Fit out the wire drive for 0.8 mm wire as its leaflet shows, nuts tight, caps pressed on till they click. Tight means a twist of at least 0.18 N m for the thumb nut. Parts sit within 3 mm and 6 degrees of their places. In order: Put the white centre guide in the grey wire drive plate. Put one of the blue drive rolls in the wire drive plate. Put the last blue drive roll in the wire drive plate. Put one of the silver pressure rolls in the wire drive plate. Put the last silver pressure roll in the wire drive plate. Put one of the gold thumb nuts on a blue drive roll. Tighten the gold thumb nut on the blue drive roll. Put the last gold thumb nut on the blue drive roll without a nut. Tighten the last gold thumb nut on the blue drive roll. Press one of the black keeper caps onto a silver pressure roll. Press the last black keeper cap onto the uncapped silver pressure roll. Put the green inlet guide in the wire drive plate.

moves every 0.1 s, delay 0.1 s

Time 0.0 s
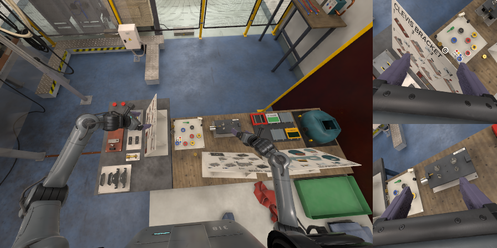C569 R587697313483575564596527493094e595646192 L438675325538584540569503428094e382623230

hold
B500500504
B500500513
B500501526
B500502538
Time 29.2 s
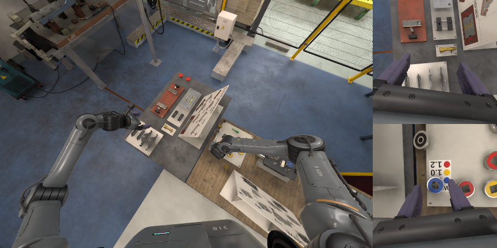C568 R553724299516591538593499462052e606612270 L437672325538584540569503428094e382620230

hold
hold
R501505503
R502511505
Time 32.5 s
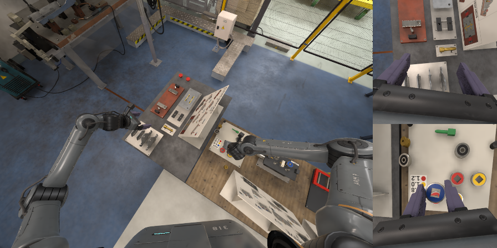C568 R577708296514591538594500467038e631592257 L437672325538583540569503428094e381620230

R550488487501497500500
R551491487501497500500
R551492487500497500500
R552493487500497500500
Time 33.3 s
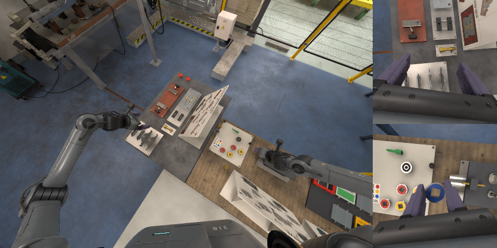C568 R623701284510591540597500475038e648573223 L437672325538584540569503428094e381620230

R552500487501498500500
R551503486500498499500
R547506488500498499500
R532512492
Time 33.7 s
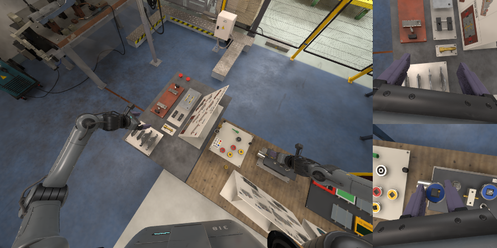C568 R646702278509591541598500479038e648570217 L437672325538584540569503428094e381620230

R516515496500499500500
R505511498
hold
hold
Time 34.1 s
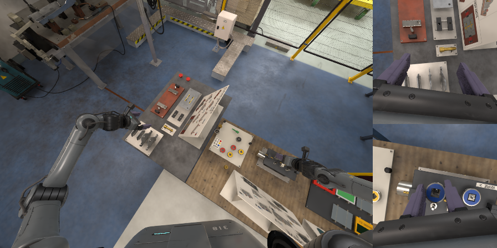C568 R653707276508591541598500481038e648572220 L437672325538584540569503428094e381620230

hold
R500503501
R500507501
R500509500
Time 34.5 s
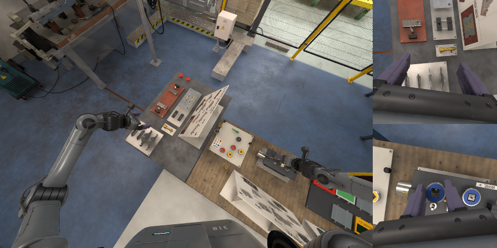C568 R653708276508591541598500480038e648573222 L437672325538584540569503428094e381620230

R500508500
R500507500
R500507500
R500507499
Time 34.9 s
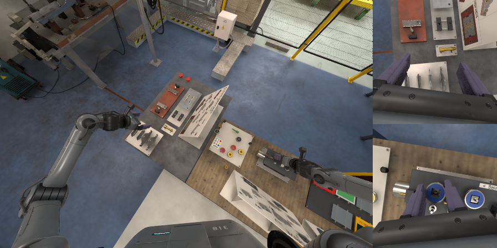C568 R653711276508591541598500480038e647576225 L437672325538584540569503428094e382620230

R500506499
R500505500
R500504500
R500502500
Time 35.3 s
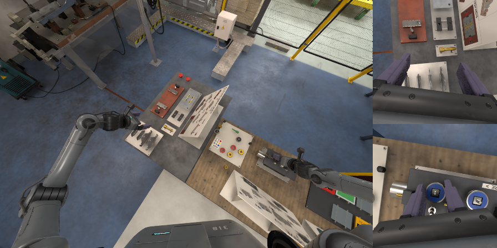C568 R653714276508591541598500480039e647578226 L437672325538584540569503428094e381620230

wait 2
R500502500500501500514
R500502500500501500506
R500502500500500500500
hold
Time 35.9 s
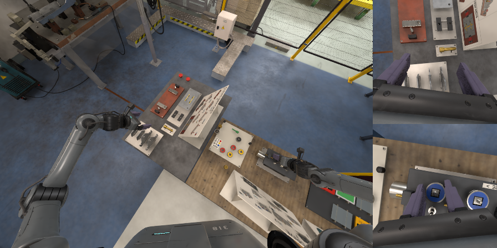C568 R653714276509591541598500479051e646578226 L437672325538584540569503428094e381620230

hold
hold
hold
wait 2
R499490498
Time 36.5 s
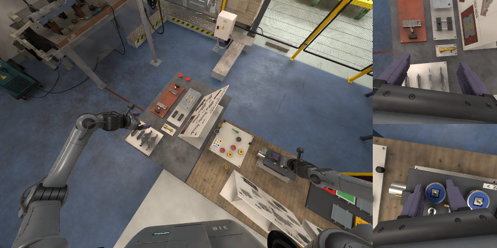C568 R653714276509591541598500480044e646578227 L437672325538584540569503428094e381620230

R497480498500501500507
R490474504499506501500
R479473512498512502500
R470479519497515503500
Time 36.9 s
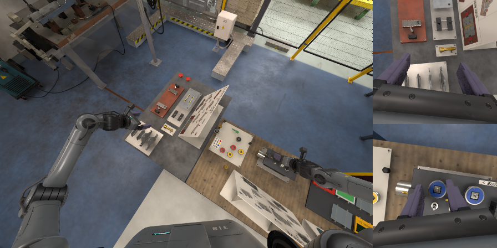C568 R649705277510591539596501473044e648571220 L437672325538583540569503428094e381620230

R465487521497516503500
R463494521497517502500
R464498520497517501500
R466501520498517501500
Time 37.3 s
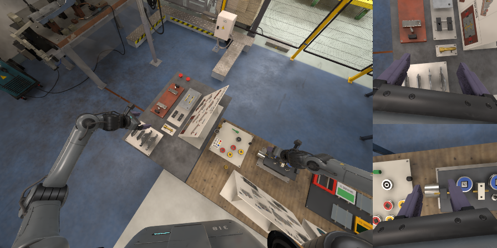C568 R634700286516593532586502450051e647574227 L437672325538584540569503428094e381620230

R467503520498517501500
R467506519498517501500
R467507519498517501500
R468510519499517500500
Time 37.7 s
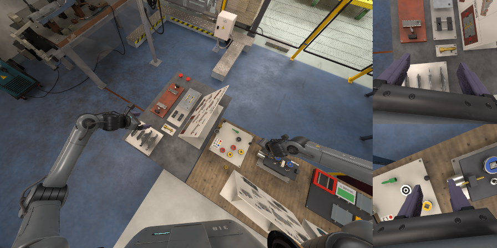C568 R619702295522594525570502429051e641582242 L437672325538584540569503428094e381620230

R468512520499517499500
R468517520499518499500
R470521521499518499500
R476529519500516499500
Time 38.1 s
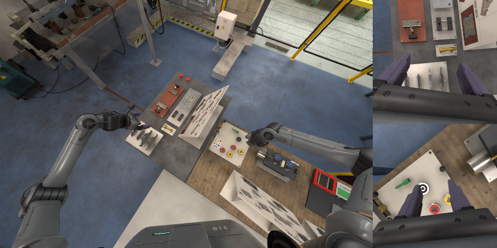C568 R605708304528594517549501413051e628594260 L437672325538584540569503428094e381620230

R484534516500514499500
R494531509500510499500
R501522504501505499500
R503511501
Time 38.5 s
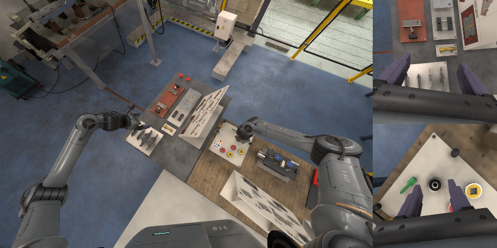C568 R599722310532594511532500405051e617604266 L437672325538584540569503428094e382620230

R502503500500500500500
R500500501
hold
R500501500
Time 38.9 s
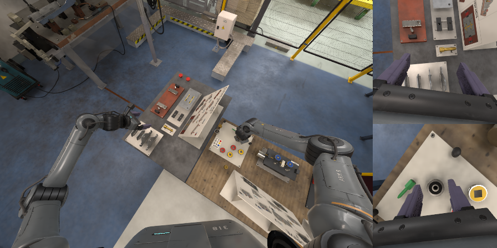C568 R600724310533594511531500405051e616604266 L437672325538584540569503428094e381620230

R501506501
R503511501
R503512501
R503512501
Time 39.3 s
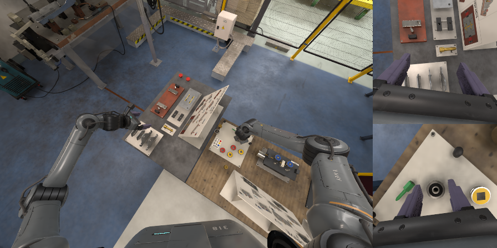C568 R601728310533594511531500405051e615606267 L437672325538584540569503428094e381620230

R503510501
R501506500
R501502500
hold
